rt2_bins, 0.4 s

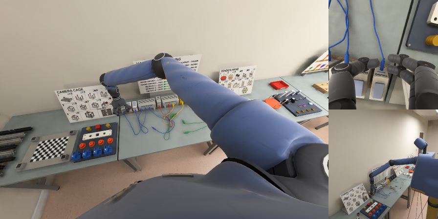R 785 228 64, -9 0 -100, -14 99 1, 17, tips 0 -20 159, 15 19 160, -15 19 160. Base. Head -12 52. Camera 133 -16 880, 60 -13 -79, -21 -98 0

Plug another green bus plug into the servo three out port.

0 110 77 155 128 122 134 219 128 128 128 128 128 128 128 128 128 128 128 128 128 128
